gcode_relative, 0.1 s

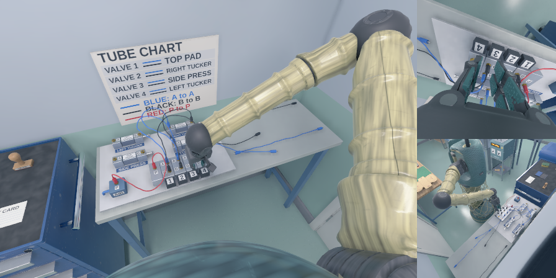R 587 -127 131, 35 -2 -94, -6 100 -4, 28. Base. Head -18 47. Camera 126 -25 764, 65 -21 -73, -31 -95 0

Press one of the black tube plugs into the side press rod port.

G91 G1 X2.9 Y-18.8 Z9.4 A-4.4 B3.2 C2.9 S27.9
